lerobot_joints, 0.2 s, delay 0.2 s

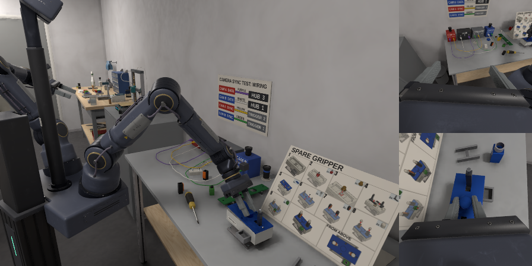R joints 62 30 14 97 -90 45 -62, 289 -686 960, -14 -63 -77, -98 22 -1, 28. L joints 25 -31 -29 113 38 86 77, 250 340 1284, 69 -58 -43, -66 -75 -5, 110. Torso joints 591. Base. Camera -452 -1004 1497, 77 56 -30, 59 -81 0
{"right_j1.pos": 62.0, "right_j2.pos": 30.1, "right_j3.pos": 14.0, "right_j4.pos": 97.1, "right_j5.pos": -89.7, "right_j6.pos": 45.3, "right_j7.pos": -62.0, "right_grip.pos": 26, "left_j1.pos": 25.2, "left_j2.pos": -31.1, "left_j3.pos": -28.8, "left_j4.pos": 112.7, "left_j5.pos": 37.6, "left_j6.pos": 86.0, "left_j7.pos": 76.6, "left_grip.pos": 100, "t1.pos": 590.5, "forward.pos": 0.0, "left.pos": 0.0, "turn_left.pos": 0.0}

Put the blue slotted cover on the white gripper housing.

{"right_j1.pos": 62.3, "right_j2.pos": 30.1, "right_j3.pos": 14.0, "right_j4.pos": 97.1, "right_j5.pos": -89.5, "right_j6.pos": 44.5, "right_j7.pos": -62.8, "right_grip.pos": 0, "left_j1.pos": 25.2, "left_j2.pos": -31.1, "left_j3.pos": -28.7, "left_j4.pos": 112.7, "left_j5.pos": 37.6, "left_j6.pos": 86.0, "left_j7.pos": 76.6, "left_grip.pos": 100, "t1.pos": 590.5, "forward.pos": 0.0, "left.pos": 0.0, "turn_left.pos": 0.0}
